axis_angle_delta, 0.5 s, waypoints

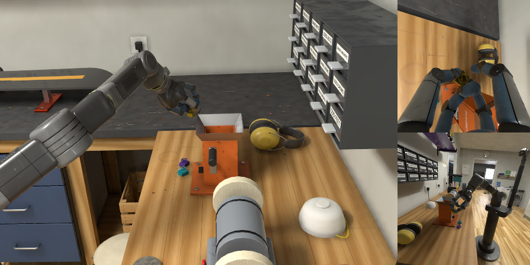R 804 81 175, 67 -3 -74, 6 -99 10, 19, tips 0 -18 148, 30 0 146, 1 17 147, 20 0 104. Camera -11 -864 710, 60 67 -44, 73 -68 -5

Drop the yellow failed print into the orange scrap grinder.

position: -2.1 -9.2 4.4; rotation: 0.12 0.14 -0.98 19.4; gripper: 0.4; thumb: 0.0 1.1 -0.5; index: 0.0 0.0 0.0; middle: 0.0 -1.5 -0.8; ring: 0.0 0.0 0.0
